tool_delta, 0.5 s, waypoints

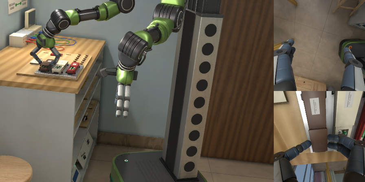R -388 568 1900, 4 100 -1, 100 -4 -5, 38, tips 0 -28 129, 12 27 130, -12 27 131. L -10 516 1302, -7 99 -10, -14 9 99, 126, tips 0 75 145, 12 -74 147, -12 -74 147. Base. Camera 1413, 3 33 94, 100 -10 0

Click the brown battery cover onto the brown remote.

R500499513496500500497t500501500i500498499m500499499 L500500500 B500500500
